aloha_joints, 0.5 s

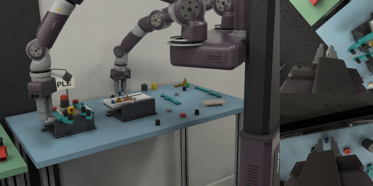R joints -1 95 2 34 -9 38 34, 645 -200 30, 19 -9 -98, -45 -89 0, 27. L joints 37 55 18 71 0 34 -21, 444 480 141, 1 1 -100, 28 -96 -1, 21. Torso joints 903. Base. Camera -457 1250 527, 54 -80 -27, -84 -55 -5
[0.648, 0.965, 0.322, 1.242, -0.009, 0.598, -0.360, 0.22, -0.016, 1.655, 0.029, 0.600, -0.154, 0.668, 0.593, 0.29, 0.903, 0.000, 0.000, 0.000]

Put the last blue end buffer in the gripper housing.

[0.648, 0.966, 0.322, 1.242, -0.009, 0.599, -0.360, 0.22, -0.021, 1.613, 0.055, 0.640, -0.170, 0.641, 0.622, 0.00, 0.903, 0.000, 0.000, 0.000]
